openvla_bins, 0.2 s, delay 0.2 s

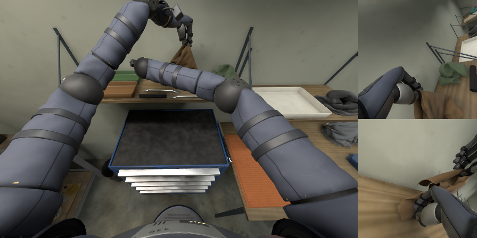R -34 -205 630, 24 36 90, 53 -83 19, 1, tips 15 40 124, 21 56 125, 4 55 125, -13 56 122, -28 57 110. L 39 -325 519, 28 41 87, -66 74 -14, 0, tips 14 -41 125, 22 -52 126, 4 -51 126, -13 -47 121, -28 -49 109. Base. Head 0 49. Camera 1646, 0 -66 -75

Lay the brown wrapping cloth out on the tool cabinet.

125 127 128 128 128 128 8 128 128 128 128 128 128 128 128 128 128 128 128 128 128 128 128 128 128 128 128 128 0 128 128 128 128 128 128 128 128 128 128 128 128 128 128 128 128 128 128 128 128
